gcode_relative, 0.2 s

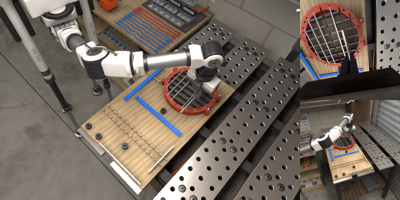R 807 267 112, 0 0 -100, 98 20 0, 3. Base. Camera 1077 -176 859, -41 32 -85, 60 80 1

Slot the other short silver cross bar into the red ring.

G91 G1 X-7.3 Y38.2 Z-11.8 A-0.2 B0.2 C0.8 S0.2
